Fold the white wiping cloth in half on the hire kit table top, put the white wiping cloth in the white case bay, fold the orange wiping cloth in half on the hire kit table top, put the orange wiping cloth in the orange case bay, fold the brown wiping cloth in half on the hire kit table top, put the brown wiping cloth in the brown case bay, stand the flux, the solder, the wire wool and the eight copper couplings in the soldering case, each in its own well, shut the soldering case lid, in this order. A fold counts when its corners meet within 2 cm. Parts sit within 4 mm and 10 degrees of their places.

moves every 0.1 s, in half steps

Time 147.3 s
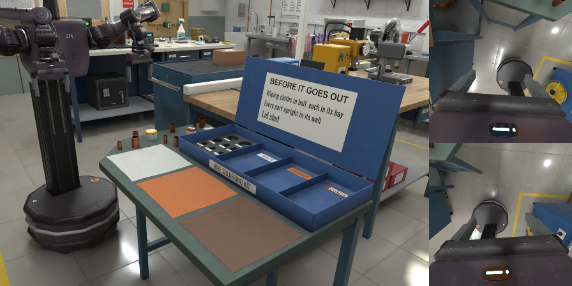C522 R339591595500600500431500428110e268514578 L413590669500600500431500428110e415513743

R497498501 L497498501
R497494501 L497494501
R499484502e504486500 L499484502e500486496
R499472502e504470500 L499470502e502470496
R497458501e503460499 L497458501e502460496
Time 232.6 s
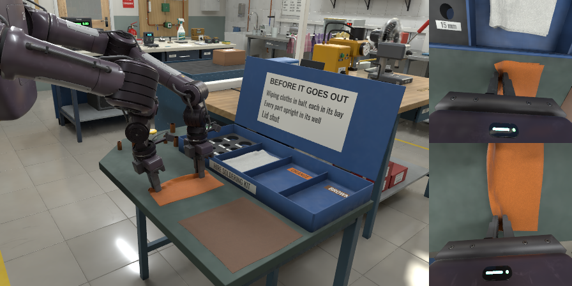C522 R459640491520597512561497420009e460539418 L493640517507600501560497420009e425535536

R504504491500500500497 L502502492500500500497
R505502489
R505504489 L502502492
R504504491 L503502493
R504502491 L502502492
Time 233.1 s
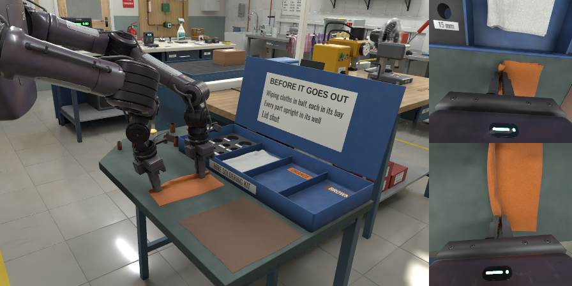C522 R460640491520597512561498421006e461539417 L494640517507600502560497420007e426535534

R504504491498500499490
hold
hold
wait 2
R502496492 L502494492
R502488490 L502484490
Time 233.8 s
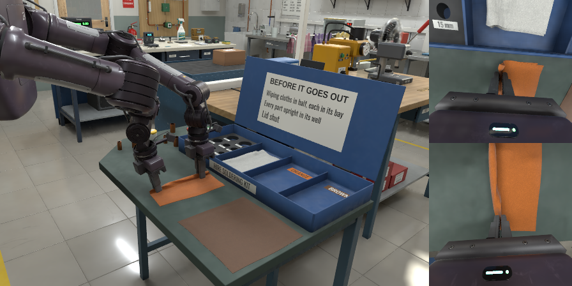C522 R460639490520597512561497421003e461539416 L494640516507600502560497420007e426535534

R502478490500502500500 L502472487
R502468490 L501464489
R502464490499500502500 L501462489503500499500
R502466490 L502464487
R506466487 L504466486
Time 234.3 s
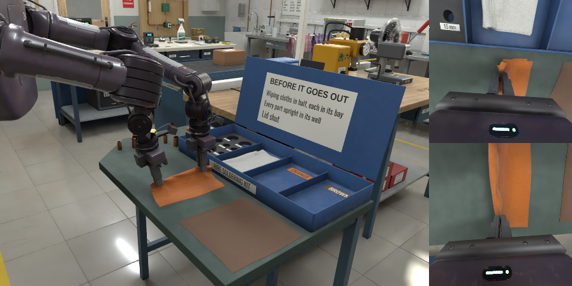C522 R462632488519597511560497420003e464535413 L495631513508600503560497420007e426531536

R507466486 L504468486
R508466484502500501500e510480483 L507466486502498501500
R508466484e511476481 L508464484
R508466484 L509466482502500501500
R510468485 L509468480
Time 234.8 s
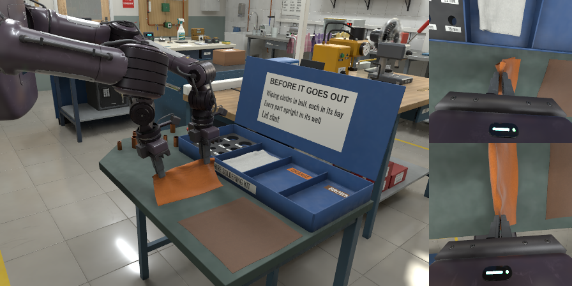C522 R464622484519597512560498420003e467529408 L498623509507600504561499421007e428527534

R510470483503500499500 L511466481
R510468483 L510468483502500501500
R510466483 L511468481
R510468483 L509468480501500498500
R510468485 L508468484501500498500
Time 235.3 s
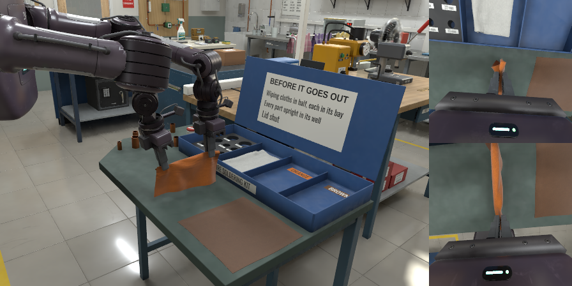C522 R468614480519597513560499420003e469525402 L501614504507600505561499420007e431524530

R509466486 L506466487
R509466486503500499500 L506464487e511476481
R508464488 L506466487501500498500e510480485
R508464488e503476488 L506464487e510484485
R508466488e504462491 L505462489
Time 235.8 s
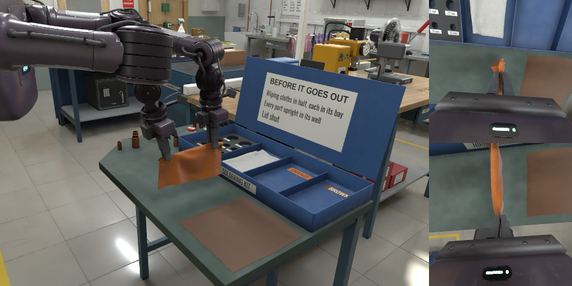C522 R471604476520597515560500420003e470520397 L504605501508600505561499420007e433518527

R507466490501502498500e503458495 L507462490501500498500e509478482
R504466491e501470494 L507466490e510470478
R503472493 L506470492e508472479
R503482495 L501480494e507488481
R501488498 L499490497e504498491
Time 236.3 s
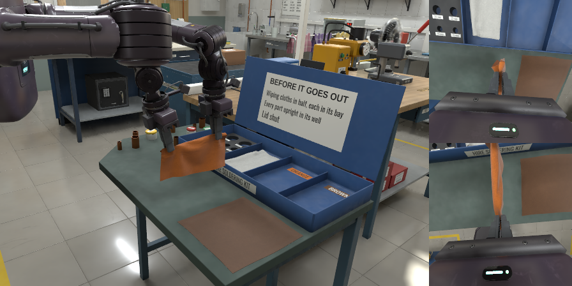C522 R472597474521597515560500420003e471513394 L506597499509599506561499420007e434512524

Le503500493
hold
R498500499
hold
hold
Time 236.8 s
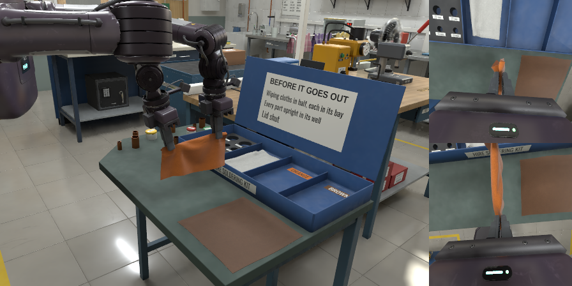C522 R473596474521597515560500420003e471512394 L506597499509599506561499420007e434511524

hold
R497498501
hold
hold
hold
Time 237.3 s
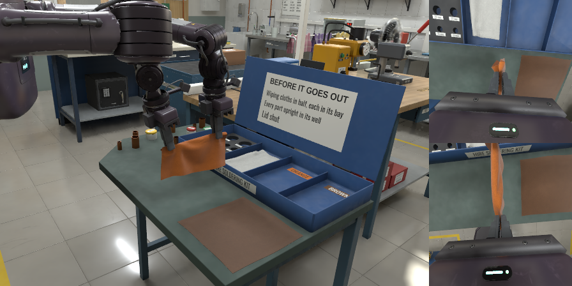C522 R473596475521597515560500420003e471512395 L506596499509599506561499420007e434511524

hold
hold
hold
hold
B504500500
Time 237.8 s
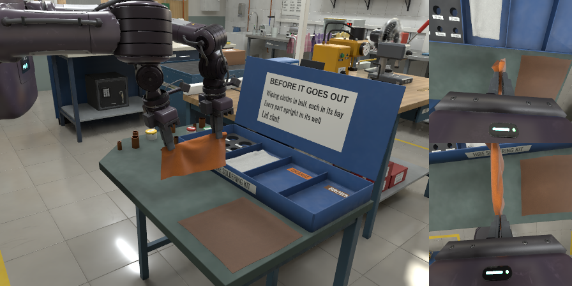C522 R473596475521597515560500420003e471512395 L506596499509599506561499420007e434511524

B510499500
B516498500
L503502499 B521498500
B526497500
B531497500
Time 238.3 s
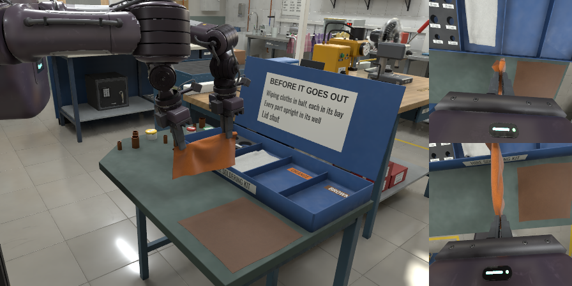C522 R482596476521597515560500420003e480512396 L516597501509599506560499420007e443511526

B535497500
B538496500
B541496501
B544496501
B545495500
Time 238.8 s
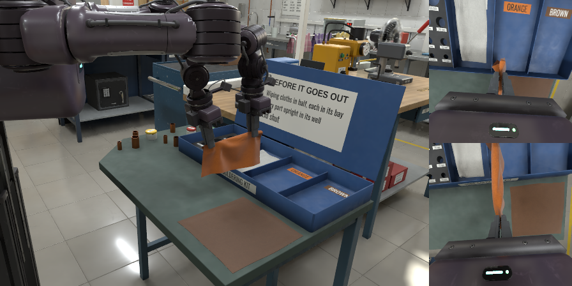C522 R503596481521597515560500420003e501512401 L537596505509599506561499421007e465511530

B545495500
B545496500
B544496500
B542496500
B540496500
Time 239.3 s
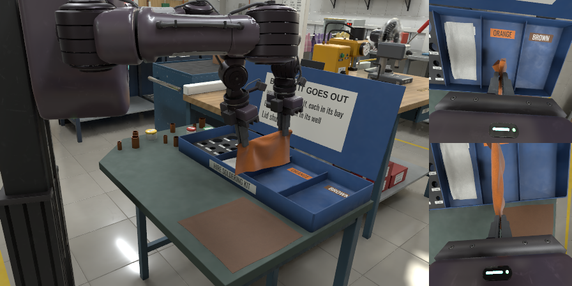C522 R528596485521597515560500420003e526512405 L561596510509599506561499421007e489511535

B536496500
B532496500
B528497500
L494496499501500498500 B524498501
B518498501
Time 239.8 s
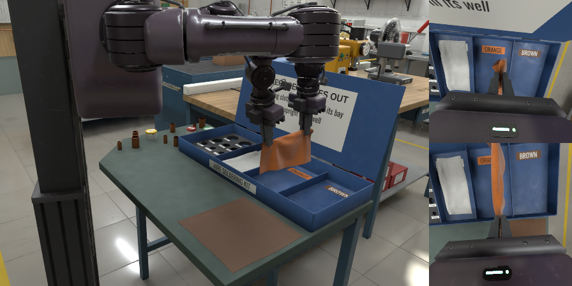C522 R545596488521597515560500420003e543512408 L578596513509599506561499421007e506511539

B512499500
B506500500
hold
hold
hold
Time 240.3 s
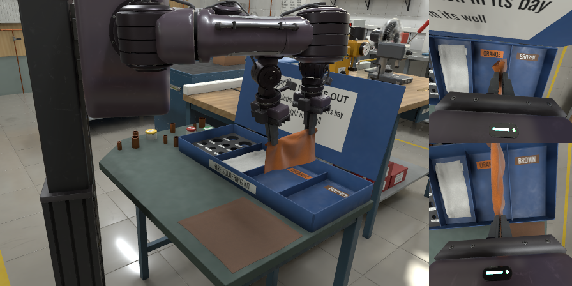C522 R547596489521597515560499420003e546512409 L581596514509599506561499421007e509511539

hold
hold
hold
hold
hold
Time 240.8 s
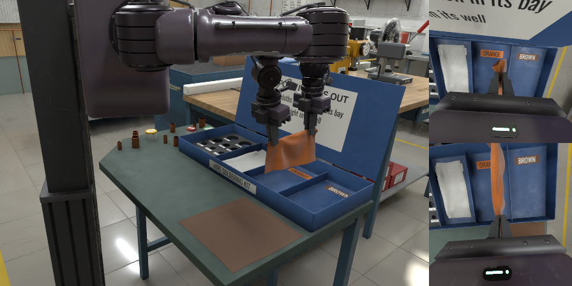C522 R548597489521597515560500420003e546512409 L581597514509599506561499421007e509511539

hold
R499500497 L498498499
R506502492 L505502494
R515506487 L510506487
R522512482498500499500 L519510483498500499500
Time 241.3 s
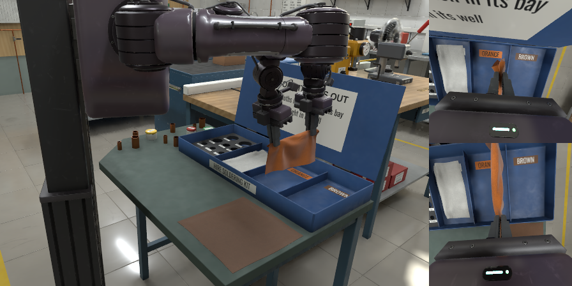C522 R549597488521597515560499420003e546512408 L583597513509599506561499421007e510512537

R525516476 L525514481496502500500
R525516476496500498500 L524518482
R523516480 L521518483496500498500
R517516488496500498500 L515516487
R510518494496500498500 L508518493497500496500
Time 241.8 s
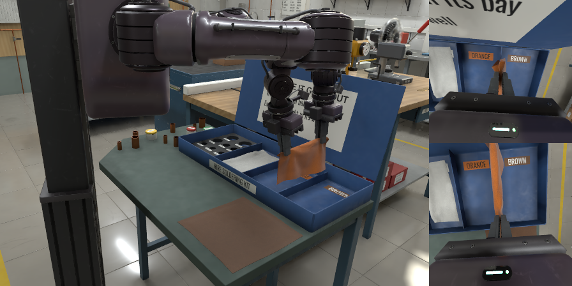C522 R556602483522597512560497420003e546514404 L590602508509600502560496420007e513516525

R504520497496500498500 L502520496497500496500
R498522499496500498500 L496522500495500497500
R496522500495500496500 L494524499495500497500
R495522502495500496500 L493524501495500496500
R495524502495500496500 L492526503495500496500
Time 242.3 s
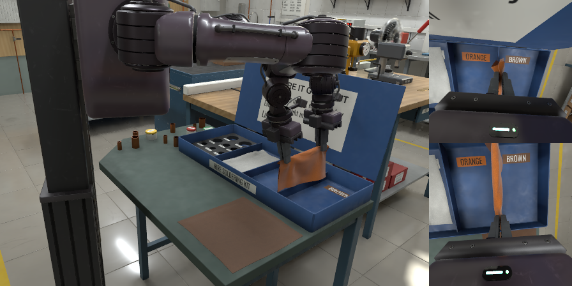C522 R557608482524597508560492420003e546517408 L591609507512599498560491421007e512520527

R496524503495500496500 L493524506495500496500
R493522506495500496500 L493518506495500496500
R492518507495500496500e498502528 L490516506495500496500
R489516508e494502531 L486514511
R488512512496500498500e495512524 L485510513496500498500
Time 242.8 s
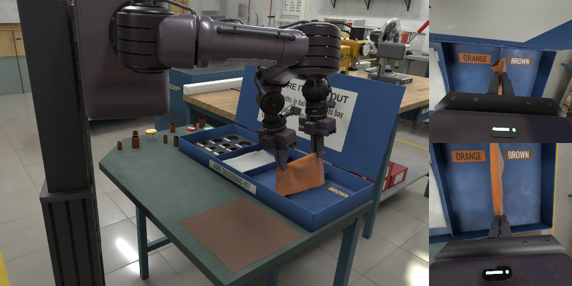C522 R556615484527596505560487421003e545519414 L589615510515599495560487421007e510524534

R486510516496500498500e493514530 L486510516495500497500
R483510516497500496500e492508536 L483512518
R483512516497500496500e492506536 L483512518497500496500
R483512516496500498500e492510531 L483510516497500496500
R485510517496500498500e491512529 L483510516496500498500
